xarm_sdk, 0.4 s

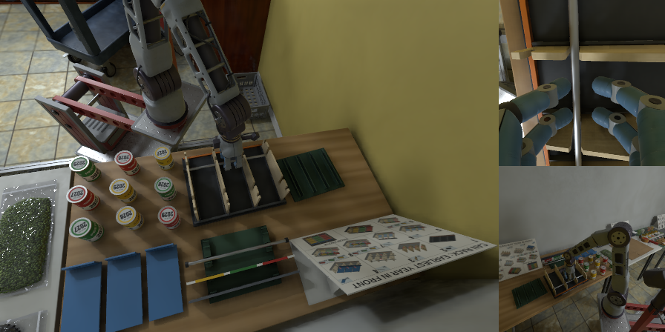R 673 -165 867, 2 2 -100, 60 -80 0, 21, tips 18 -18 146, 18 19 146, -18 19 146, -18 -18 146. Base. Camera 791 -529 1561, -6 47 -88, 93 34 12
arm.set_servo_cartesian([672.9, -165.5, 867.4, -180.0, -1.5, 37.0])
arm.set_gripper_position(140)
arm.move_thumb(18.4, -18.2, 146.0)
arm.move_index(18.4, 18.6, 146.0)
arm.move_middle(-18.4, 18.7, 146.4)
arm.move_ring(-18.4, -18.3, 146.3)
base.move(0.0, 0.0, 0.0)

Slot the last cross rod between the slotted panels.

arm.set_servo_cartesian([707.1, -220.4, 936.7, -179.7, -1.1, 36.2])
arm.set_gripper_position(144)
arm.move_thumb(18.4, -18.4, 146.0)
arm.move_index(18.4, 19.0, 146.0)
arm.move_middle(-18.4, 19.1, 146.4)
arm.move_ring(-18.4, -18.7, 146.3)
